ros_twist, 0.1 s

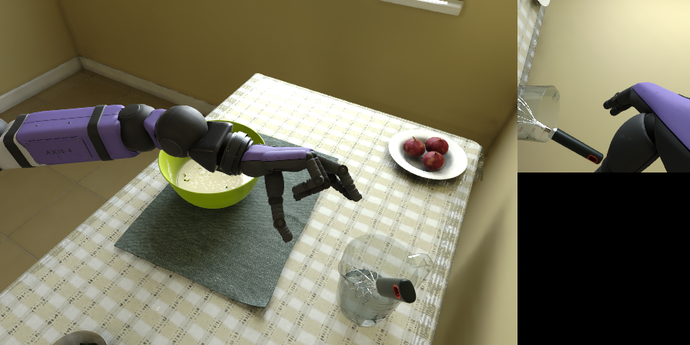R 265 -616 255, -34 -78 -52, 78 -54 31, 93, tips 15 -10 122, 24 104 119, 6 105 123, -8 31 78, -18 32 70. Base. Camera -55 -704 671, 60 36 -72, 51 -86 0

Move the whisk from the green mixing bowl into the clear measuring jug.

finished: true
